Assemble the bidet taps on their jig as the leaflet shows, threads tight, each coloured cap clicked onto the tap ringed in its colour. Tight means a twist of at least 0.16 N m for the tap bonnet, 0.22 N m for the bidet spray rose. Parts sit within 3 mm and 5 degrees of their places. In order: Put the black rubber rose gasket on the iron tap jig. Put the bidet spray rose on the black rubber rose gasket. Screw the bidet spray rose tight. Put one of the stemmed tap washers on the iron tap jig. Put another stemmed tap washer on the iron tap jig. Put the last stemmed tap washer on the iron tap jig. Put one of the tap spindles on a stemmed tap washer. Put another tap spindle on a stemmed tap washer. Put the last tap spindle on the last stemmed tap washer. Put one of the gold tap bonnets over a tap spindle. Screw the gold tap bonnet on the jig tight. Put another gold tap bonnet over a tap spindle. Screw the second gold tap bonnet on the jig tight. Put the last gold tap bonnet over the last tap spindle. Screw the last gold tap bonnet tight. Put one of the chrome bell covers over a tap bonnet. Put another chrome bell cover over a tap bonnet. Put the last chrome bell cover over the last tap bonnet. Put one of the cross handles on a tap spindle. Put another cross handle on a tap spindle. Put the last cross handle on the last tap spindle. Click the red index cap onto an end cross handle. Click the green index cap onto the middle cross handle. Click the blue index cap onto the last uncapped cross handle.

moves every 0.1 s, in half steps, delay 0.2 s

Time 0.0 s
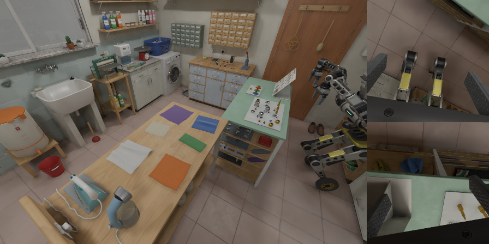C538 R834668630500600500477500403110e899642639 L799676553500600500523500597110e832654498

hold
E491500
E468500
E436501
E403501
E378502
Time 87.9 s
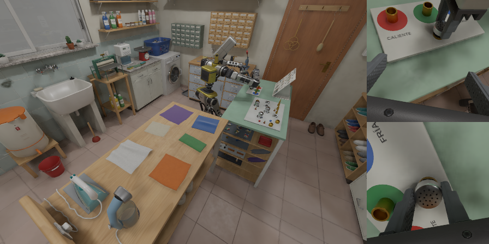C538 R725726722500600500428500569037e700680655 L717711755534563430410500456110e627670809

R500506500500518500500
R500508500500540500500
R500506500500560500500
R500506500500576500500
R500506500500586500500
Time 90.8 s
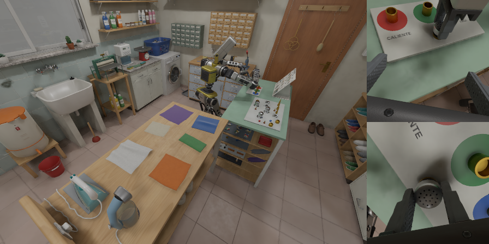C538 R726727723500600500563500422037e699687659 L716711755534563430410500456110e627670809

R501506498500588500500
R501506498500588500500e501496496
R500506498500588500500e500494494
R499506496500588500500
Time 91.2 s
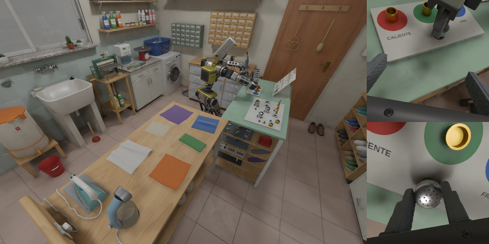C538 R727727723500600500494500400037e699687658 L716711755534563430410500456110e627670809

R499506496500588500500
R499506496500588500500e498502499
R499506496500588500500e501496496
R500506498500588500500e499500496
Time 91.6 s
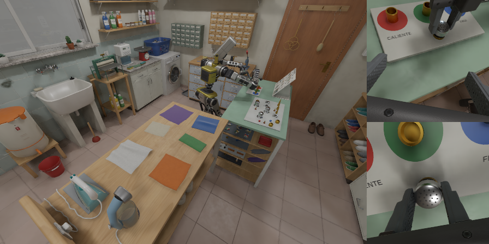C538 R726727723500600500441500419037e698688658 L717711755534563430410500456110e627670809

R498506499500588500500
R498506499500584500500
R500506498500570500500
R500506498500550500500
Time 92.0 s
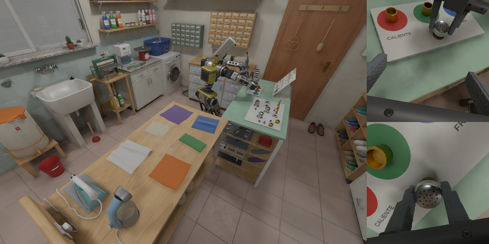C538 R726727722500600500402500479037e698688658 L717711755534563430410500456110e627670809

R500506498498528500500
hold
hold
R501506498500500500514
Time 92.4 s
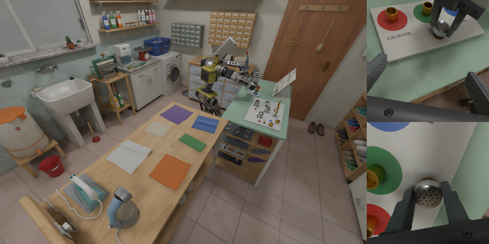C538 R726727722500600500400500503037e698689658 L717711755534563430410500456110e627670809

hold
hold
hold
R499500502500496500500
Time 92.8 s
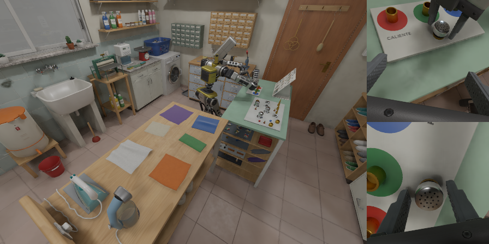C538 R726728722500600500400500503051e698689658 L717711755534563430410500456110e627670809

R500500502500468500500
R500500502500436500500
R500500500500416500500
R500500500500404500500
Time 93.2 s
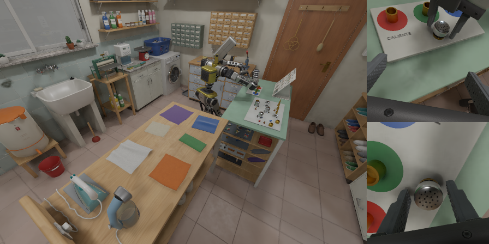C538 R726728722500600500401500486051e698689658 L717711755534563430410500456110e627670809

R500498500500398500500
R500498500500398500500
R498500500500398500500
R498500500500398500500
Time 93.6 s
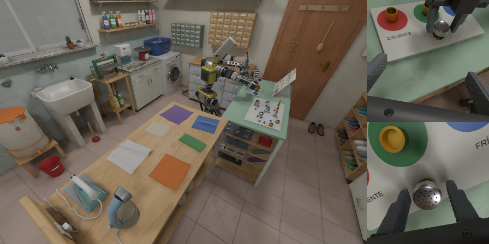C538 R726727722500600500443500418051e699686657 L717711755534563430410500456110e627670809

R500500500500398500500
R500500500500398500500
R500498500500398500500
R500498500500398500500
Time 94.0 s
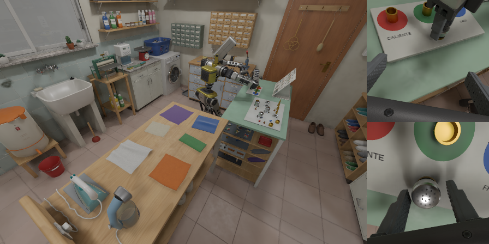C538 R726727722500600500507500400051e699684656 L717711755534563430410500456110e627670809

R502500500500398500500
R500500500500398500500
R500500500500398500500
R500500500500396500500
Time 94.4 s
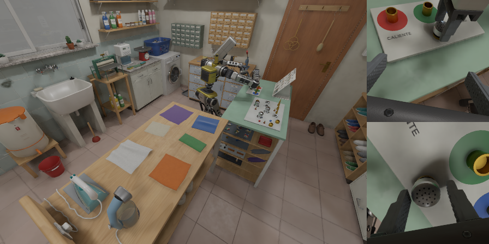C538 R726727722500600500575500434051e700682656 L717711755534563430410500456110e627670809

R500500500500396500500
R500500502500398500500
R500500502500398500500
R500498500500398500500
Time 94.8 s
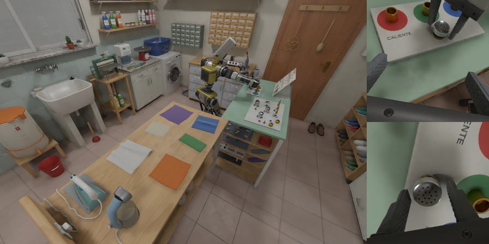C538 R726727722500600500599500515051e700680656 L717711755534563430410500456110e627670809

R500498500500398500500
R498500500500398500500
R500500500500398500500
R500500500500398500500
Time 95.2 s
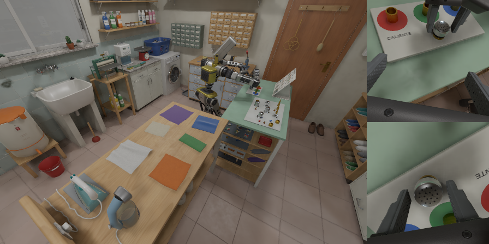C538 R726727723500600500560500580051e700679655 L717711755534563430410500456110e627670809

R500500502498398500500
R499500502498400500500
R498500500500408500500
R500500500500422500500
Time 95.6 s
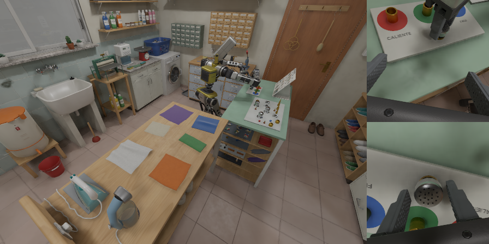C538 R726727723500600500488500599051e701677656 L717711755534563430410500456110e627670809

R502500500500454500500
hold
hold
R500500500500500500495
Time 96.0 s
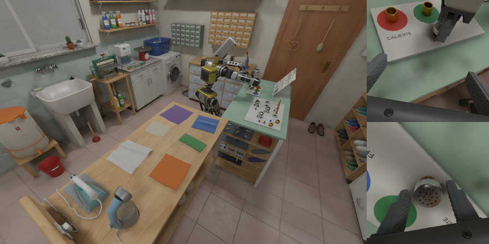C538 R726727723500600500452500588051e701677655 L717711755534563430410500456110e627670809

hold
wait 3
R500500500500500500495
R500500500500500500495
R500500500500500500495
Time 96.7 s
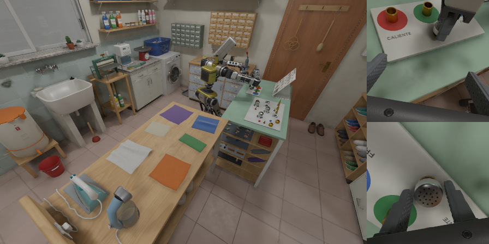C538 R726727723500600500452500588044e701677655 L717711755534563430410500456110e627670809

R500500500500500500495
R500500500500500500495
hold
hold
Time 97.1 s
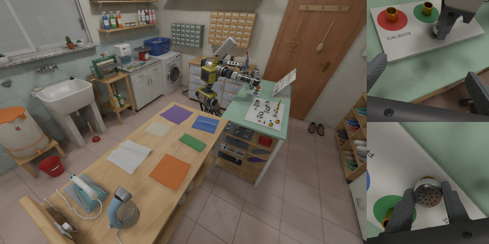C538 R726727723500600500452500588038e701677655 L717711755534563430410500456110e627670809

R500500500500500500495
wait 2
R500500498500522500500
R500500498500546500500
R500500498500570500500
R500500498500588500500
R500500498500598500500
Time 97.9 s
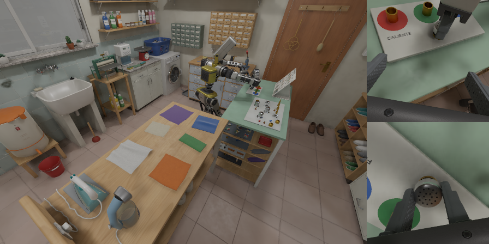C538 R726727723500600500474500597037e701677655 L717711755534563430410500456110e627670809

R500500498500600500500
R500500498500600500500
R500500498500600500500
R500500498500600500500
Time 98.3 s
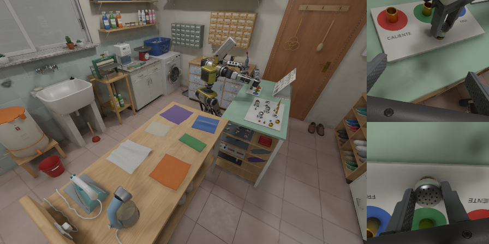C538 R726727723500600500536500593037e701678656 L717711755534563430410500456110e627670809

R500500498500600500500
R500500498500598500500
R500500498500598500500
R500502498500600500500
